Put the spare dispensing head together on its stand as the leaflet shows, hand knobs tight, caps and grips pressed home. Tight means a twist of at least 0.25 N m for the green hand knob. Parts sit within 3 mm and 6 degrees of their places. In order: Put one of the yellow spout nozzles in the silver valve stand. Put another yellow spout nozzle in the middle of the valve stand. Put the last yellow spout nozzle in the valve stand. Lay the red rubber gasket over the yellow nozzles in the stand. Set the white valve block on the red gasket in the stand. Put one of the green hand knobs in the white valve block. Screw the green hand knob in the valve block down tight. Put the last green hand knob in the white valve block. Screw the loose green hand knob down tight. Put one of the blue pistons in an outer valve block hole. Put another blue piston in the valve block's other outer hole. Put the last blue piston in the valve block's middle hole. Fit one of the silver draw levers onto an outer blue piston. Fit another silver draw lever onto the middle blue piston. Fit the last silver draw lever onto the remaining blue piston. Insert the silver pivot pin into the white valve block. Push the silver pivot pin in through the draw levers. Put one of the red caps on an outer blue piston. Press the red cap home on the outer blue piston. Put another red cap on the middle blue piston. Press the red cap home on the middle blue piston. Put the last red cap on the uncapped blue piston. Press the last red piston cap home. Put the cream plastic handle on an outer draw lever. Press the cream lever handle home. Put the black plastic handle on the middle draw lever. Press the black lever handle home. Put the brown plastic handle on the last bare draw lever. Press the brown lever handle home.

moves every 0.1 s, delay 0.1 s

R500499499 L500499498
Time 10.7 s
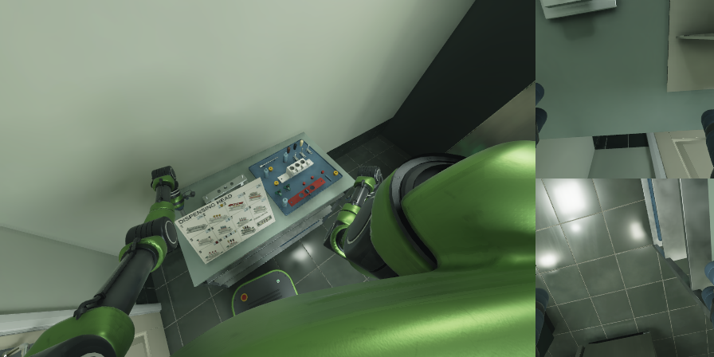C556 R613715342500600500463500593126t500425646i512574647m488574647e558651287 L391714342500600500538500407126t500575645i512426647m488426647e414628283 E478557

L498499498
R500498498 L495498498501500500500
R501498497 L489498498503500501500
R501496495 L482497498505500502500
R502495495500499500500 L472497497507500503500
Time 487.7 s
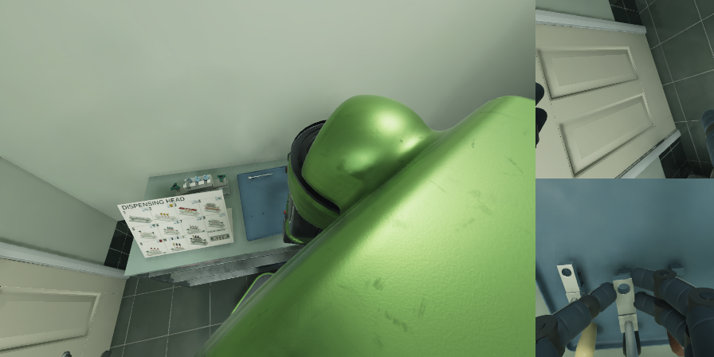C555 R550709400497598518402501480011t500485645i512513646m488513647e525657299 L356703209435571527565571472126t500575645i512426647m488426647e467657195 E448555

R497467498518512508500
R495472498517512510500
R492475498516512511500
R488478498516512511500
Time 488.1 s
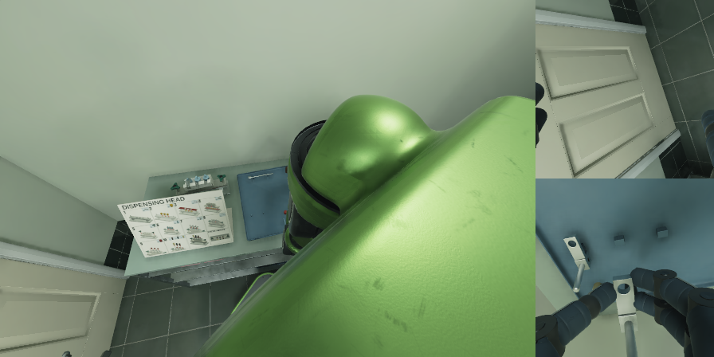C555 R548698400493592538400495492011t500485645i512513646m488513647e524658292 L356703210435571527565571472126t500575645i512426647m488426647e467657195 E448555

R484480498516512512500
R480483499515512514500
R477485499514512515500
R475488499513511516500
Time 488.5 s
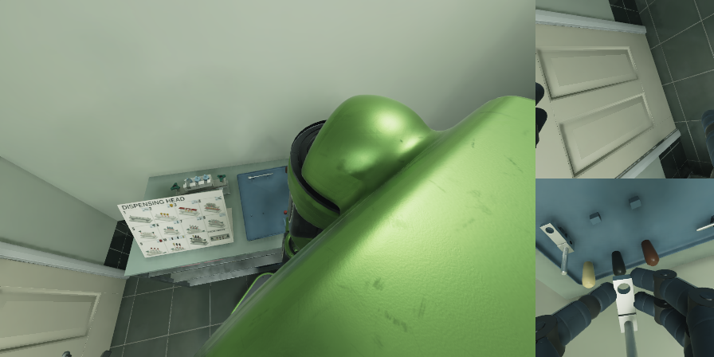C555 R543692400487583555402482504011t500485645i512513646m488513647e524658285 L356703210435571527565571472126t500575645i512426647m488426647e467657195 E448555

R473490499512511517500
R472490499511511517500
R471490499510511518500
R471489499510511518500
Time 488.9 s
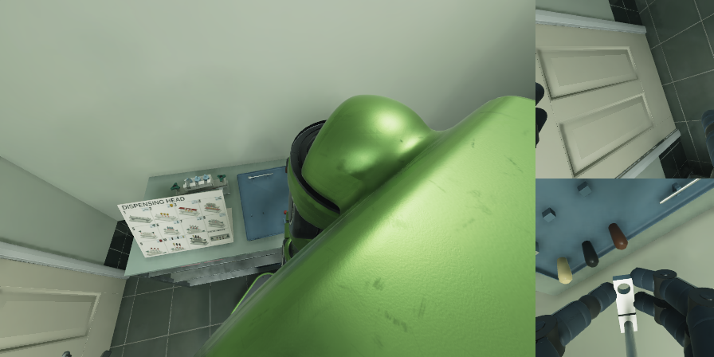C555 R534688401481571567408463512011t500485645i512513646m488513647e523658280 L356703210435571527565571472126t500575645i512426647m488426647e467657195 E448555

R471491498509511519500
R471492499508512519500
R471492499507512519500
R471492499506512519500
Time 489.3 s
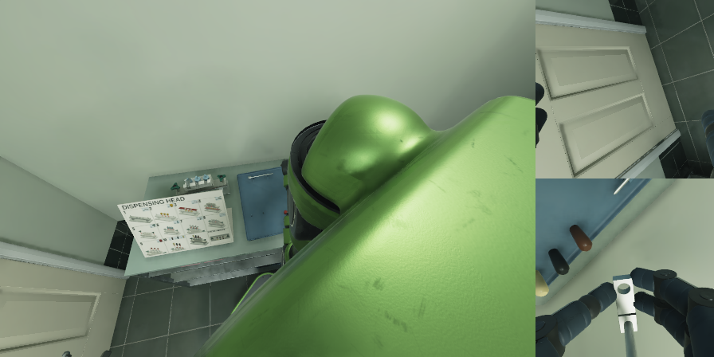C555 R524685401477560577420444519011t500485645i512513646m488513647e523658276 L356703210435571527565571472126t500575645i512426647m488426647e467657195 E448555

R470492499506511519500
R469491499506511520500
R468491499505511520500
R470491499504511520500
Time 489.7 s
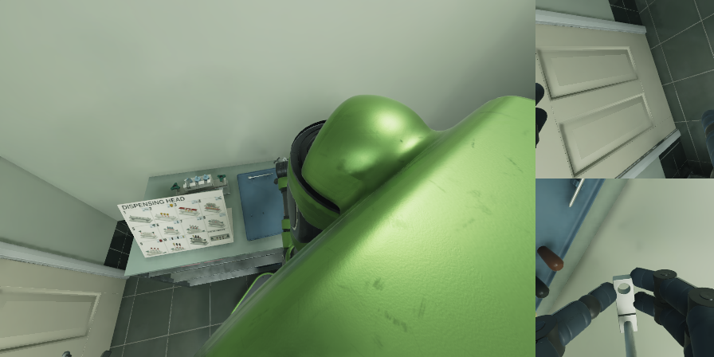C555 R514683401476549584437426525011t500485645i512513646m488513647e524658274 L356703210435571527565571472126t500575645i512426647m488426647e467657195 E448555

R471492499502511520500
R472493499502512520500
R472493500501512520500
R473494500501512520500
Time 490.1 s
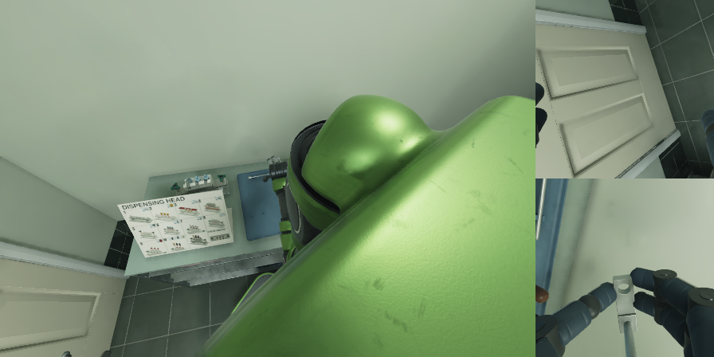C555 R504680401477541588459414529011t500485645i512513646m488513647e525658274 L356703210435571527565571472126t500575645i512426647m488426647e467657195 E448555

R473493501500511520500
R473493501499511520500
R473492501498512520500
R473491500498512520500
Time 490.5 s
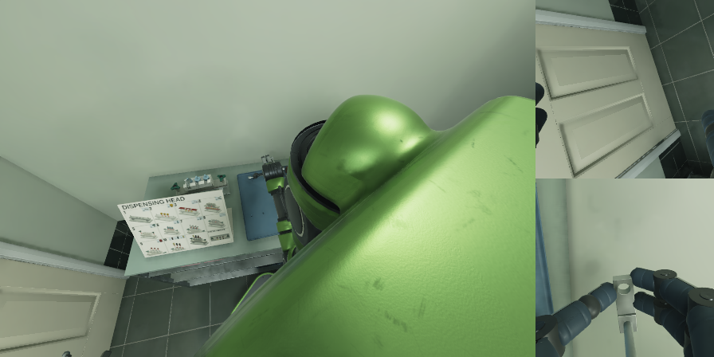C555 R495678402481536591483407533010t500485645i512513646m488513647e525658276 L356703210435571527565571472126t500575645i512426647m488426647e467657195 E448555

R472490500497512520500
R472490500497511520500
R472491499496512520500
R473492497495511519500
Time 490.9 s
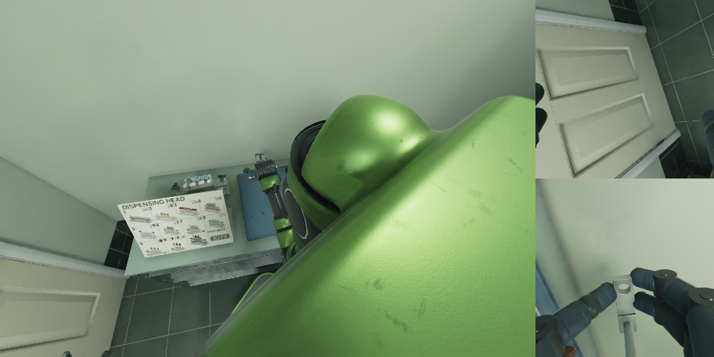C555 R486675402486536592509408537010t500485645i512513646m488513647e525658279 L356703210435571527565571472126t500575645i512426647m488426647e467657195 E448555

R473493496494511519500
R474494496493511519500
R473494496492512519500
R472493496492512519500
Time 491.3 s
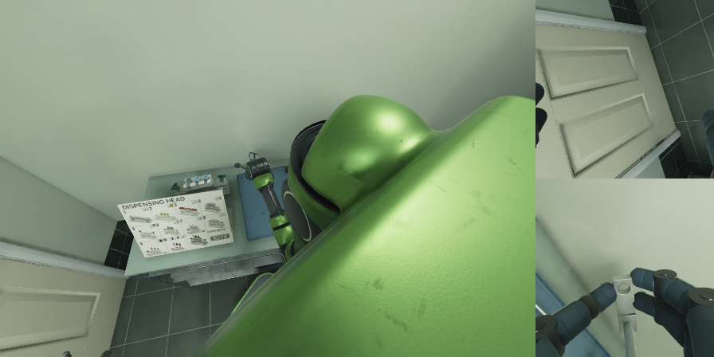C555 R477673401490539591534415540010t500485645i512513646m488513647e524658282 L356703210435571527565571472126t500575645i512426647m488426647e467657195 E448555

R472493496491511518500
R471493495490511518500
R471493495489511517500
R472494494489511517500
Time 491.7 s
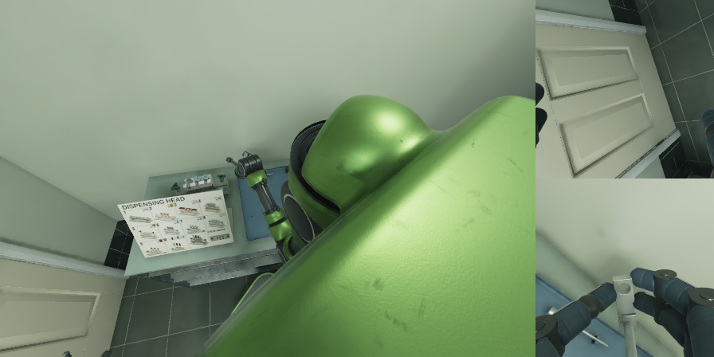C555 R467671400494547588556428542010t500485645i512513646m488513647e521658287 L356703210435571527565571472126t500575645i512426647m488426647e467657195 E448555

R473496493488511516500
R473497492487511516500
R473496492487511516500
R471496491486510515500
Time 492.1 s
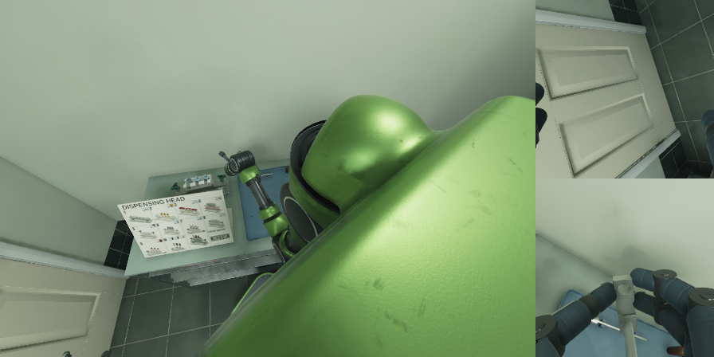C555 R458671398495558582573446542010t500485645i512513646m488513647e517657292 L356703210435571527565571472126t500575645i512426647m488426647e467657195 E448555

R471495492485510515500
R471494492485510514500
R471494492484510513500
R470494490484510513500
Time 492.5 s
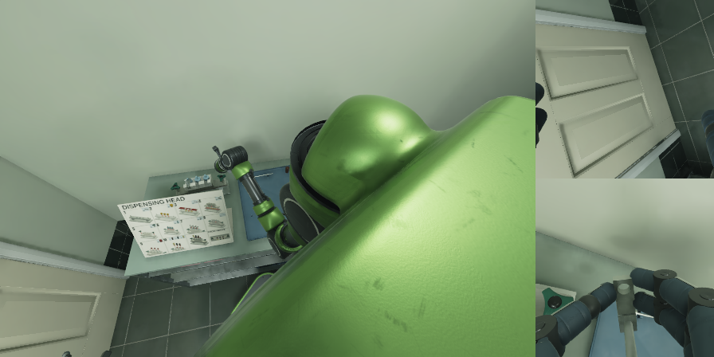C555 R448670396494569572585466540010t500485645i512513646m488513647e513656298 L356703210435571527565571472126t500575645i512426647m488426647e467657195 E448555

R470496491483510512500
R470496492482510512500
R469496493481510510500
R468496492482509509500
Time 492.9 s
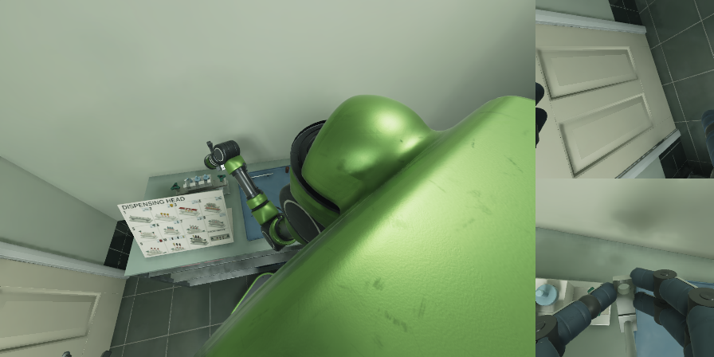C555 R438670391491581558593485535010t500485645i512513646m488513647e507655303 L357704207435571527565571473126t500575645i512426647m488426647e468659193 E448555

R476497493487506506500t500513495i500489495
hold
hold
hold
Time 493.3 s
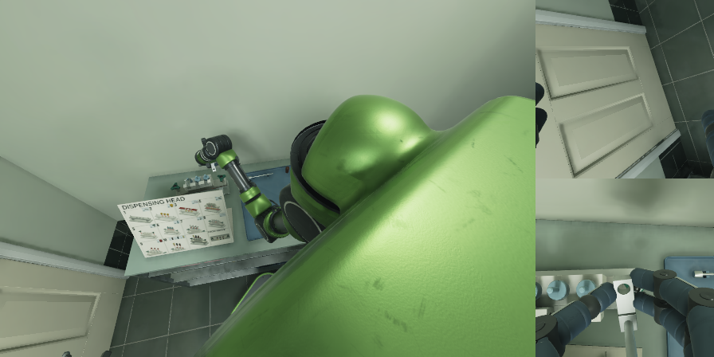C555 R431670389489588547595496530010t500485645i512513646m488513647e504654306 L357704207435571527565571473126t500575645i512426647m488426647e468659193 E448555

R501499499500500501500
hold
hold
hold
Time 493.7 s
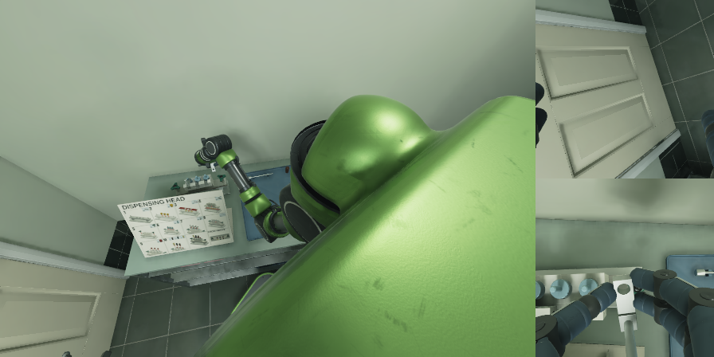C555 R430670389488588546595497530010t500485645i512513646m488513647e504654306 L357704207435571527565571473126t500575645i512426647m488426647e468659193 E448555

hold
hold
R502499500
hold
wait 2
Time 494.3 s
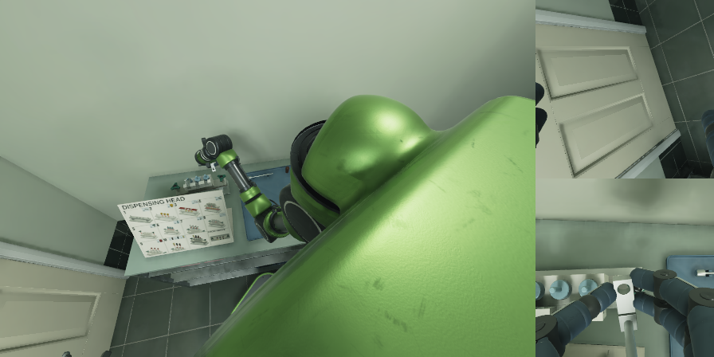C555 R431670389488588546595497530010t500485645i512513646m488513647e504654306 L357704207435571527565571473126t500575645i512426647m488426647e468659193 E448555

R488497497493503502500
R475496495487506504500
R464495494481508505500
R459496493480507504500
R455498490482503502500
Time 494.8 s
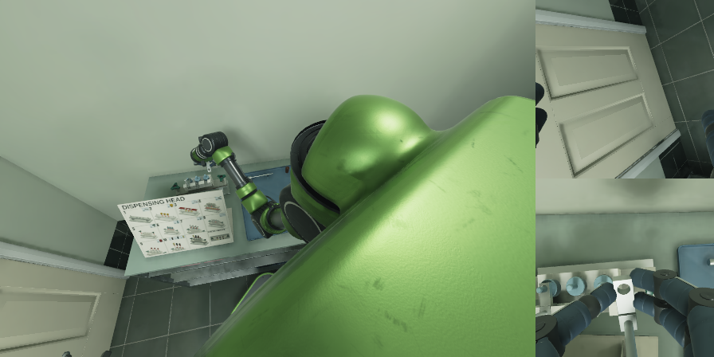C555 R423668389488593534597504523010t500485645i512513646m488513647e497649314 L356703210435571527565571472126t500575645i512426647m488426647e467657195 E448555

R455503487485499498500
R463519487486497493500
R474534489485497489500
R486541493486498488500
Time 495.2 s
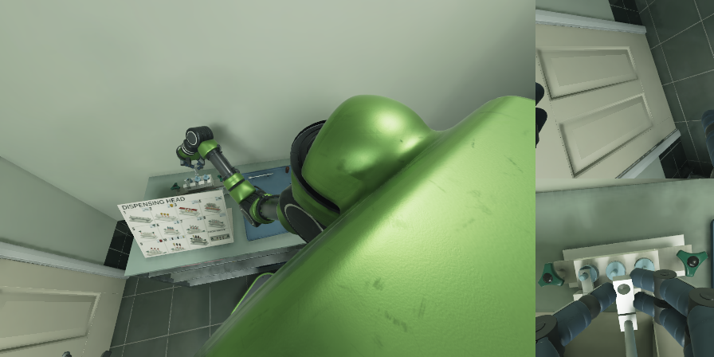C555 R409672383491598517597505523010t500485645i512513646m488513647e487643319 L357704207435571527565571473126t500575645i512426647m488426647e468659193 E448555

R493537498488499489500
R498527499492500492500
R500517499494500495500
R501508498
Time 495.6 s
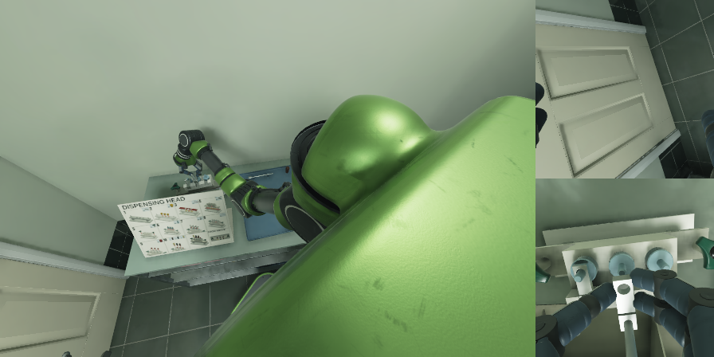C555 R407684382503600504597496524010t500485645i512513646m488513647e482638323 L358704207435571527565571473126t500575645i512426647m488426647e469658193 E448555

hold
hold
hold
hold
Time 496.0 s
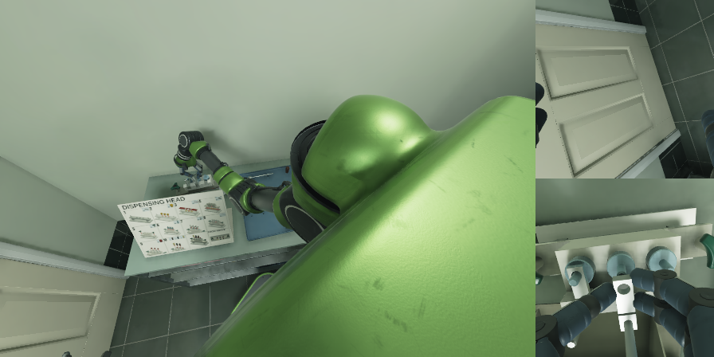C555 R407686382505600502597495524010t500485645i512513646m488513647e482638324 L358704207435571527565571473126t500575645i512426647m488426647e469658193 E448555

R500500500
R500500501499500500500
R499501501496500500500
R500502501495500499500
R500503501495500499500
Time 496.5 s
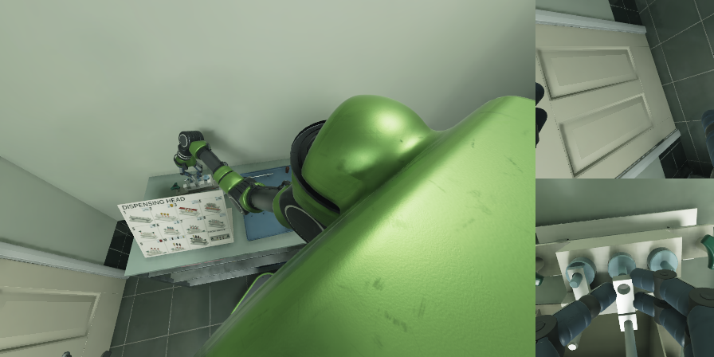C555 R406686382505600500597495524010t500485645i512513646m488513647e481636325 L357704207435571527565571473126t500575645i512426647m488426647e469658193 E448555

R500502501496500500500
hold
hold
hold
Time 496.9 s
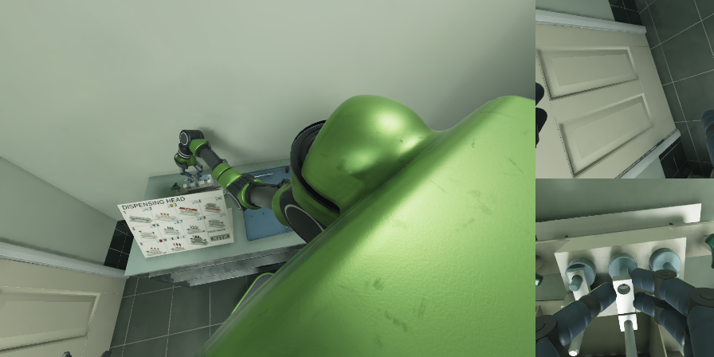C555 R406688383505600495597496524010t500485645i512513646m488513647e480635327 L357704207435571527565571473126t500575645i512426647m488426647e469658193 E448555

R501499499
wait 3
R501499499499500499500
R502499499498500499500
R502500499
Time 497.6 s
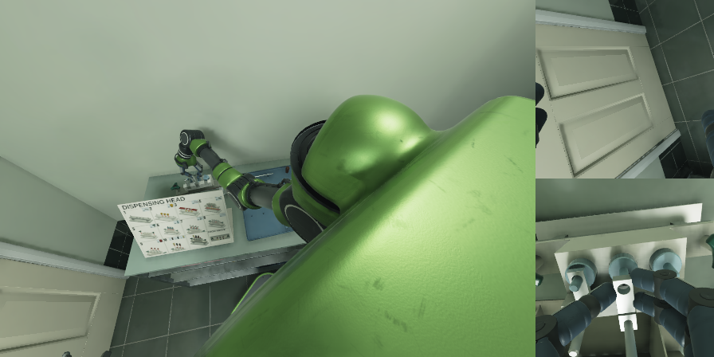C555 R406688382505600495597496524010t500485645i512513646m488513647e480634327 L358704207435571527565571473126t500575645i512426647m488426647e469658193 E448555

R502500499498501500500
R501500499498500500500
R501499500
hold
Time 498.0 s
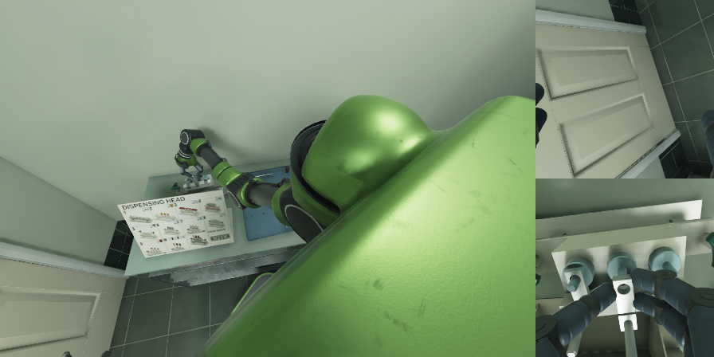C555 R406688382506600493597496524010t500485645i512513646m488513647e480634328 L358704207435571527565571473126t500575645i512426647m488426647e469658193 E448555

hold
hold
Ri500490496m500487495
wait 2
R501499499
R502500499
R502501499
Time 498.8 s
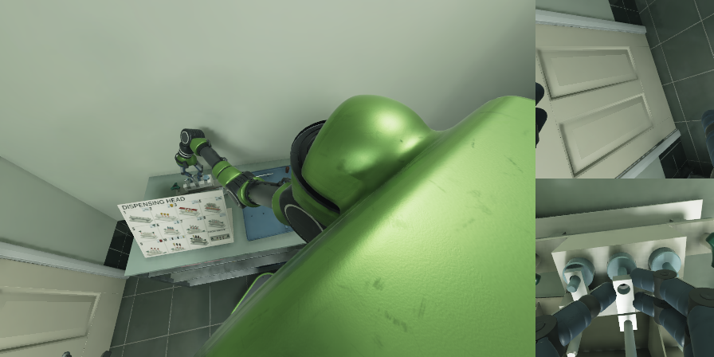C555 R406688383506600492597496524010t500485645i512513646m488513647e480633328 L358704207435571527565571473126t500575645i512426647m488426647e469658193 E448555

R502502499
R501502499
hold
hold
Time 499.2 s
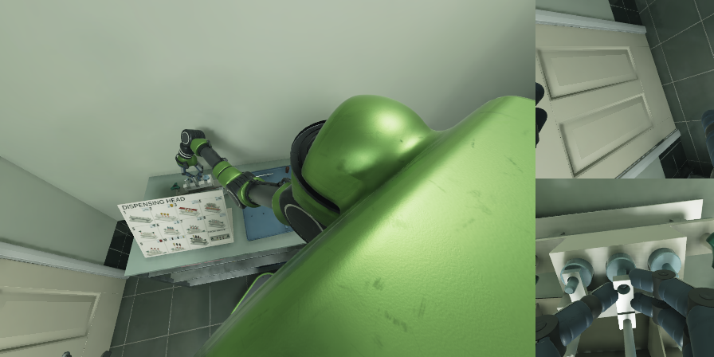C555 R407689382506600492597496524007t500487644i512511645m488511646e480634328 L358704207435571527565571473126t500575645i512426647m488426647e469658193 E448555

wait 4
R501500499
hold
R501502500
R500503500
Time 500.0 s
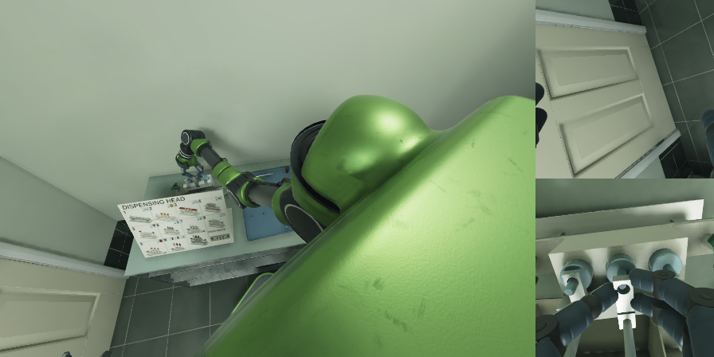C555 R407689382506600492597496524007t500487644i512511645m488511646e480634328 L358704207435571527565571473126t500575645i512426647m488426647e469658193 E448555

R500504500
R500504500
R500503499
R500502499
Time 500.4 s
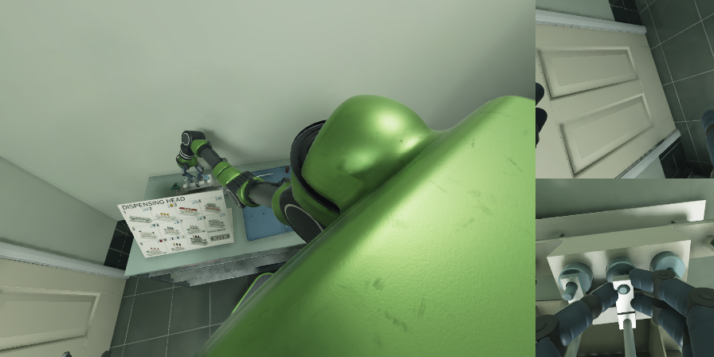C555 R406691383506600492597496524007t500487644i512511645m488511646e480633328 L357704207435571527565571473126t500575645i512426647m488426647e469658193 E448555

hold
hold
hold
hold
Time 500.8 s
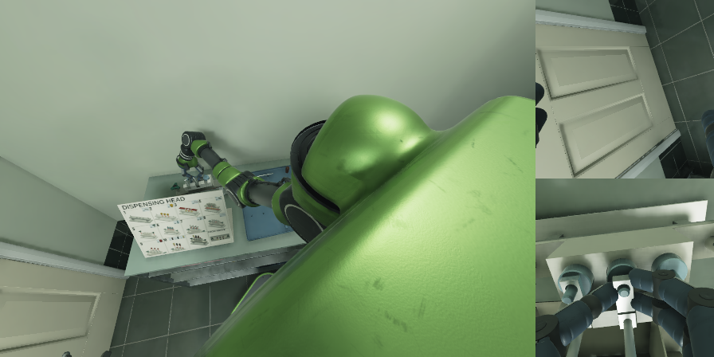C555 R406692383506600492597496524007t500487644i512511645m488511646e479633328 L357704207435571527565571473126t500575645i512426647m488426647e469658193 E448555

hold
R501499499
R501500499
R502500499500501500500
R502501498
hold
R501500499
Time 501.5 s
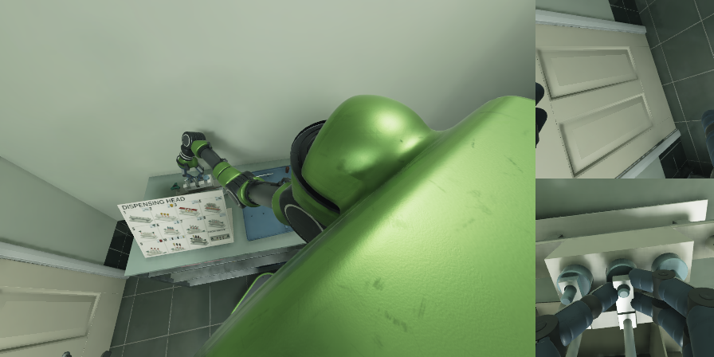C555 R406692383506600492597496524007t500487644i512511645m488511646e480634328 L357704207435571527565571473126t500575645i512426647m488426647e469658193 E448555

hold
hold
hold
Rt500509497i500494498m500491496
Rt500503499i500498499m500497499
